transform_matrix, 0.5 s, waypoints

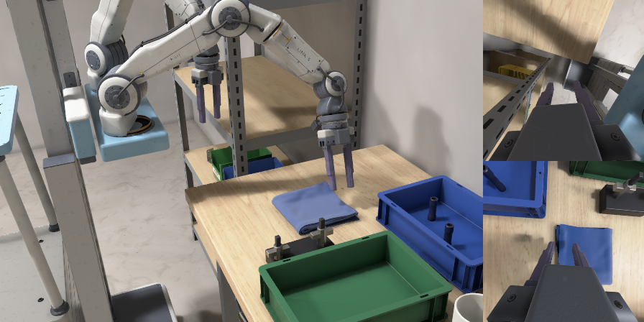R 737 -479 74, -8 -41 -91, -100 1 8, 37. L 504 -157 184, -5 -3 -100, -93 -37 6, 40. Camera 178 -1421 699, 27 85 -45, 94 -34 -6
right matrix: 0.021 -0.997 -0.076 0.737 -0.910 0.012 -0.414 -0.479 0.413 0.078 -0.907 0.074; gripper: 0.037
left matrix: 0.374 -0.926 -0.048 0.504 -0.927 -0.373 -0.033 -0.157 0.013 0.057 -0.998 0.184; gripper: 0.040

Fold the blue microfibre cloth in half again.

right matrix: 0.024 -0.995 -0.093 0.737 -0.911 0.016 -0.412 -0.473 0.412 0.094 -0.906 0.068; gripper: 0.050
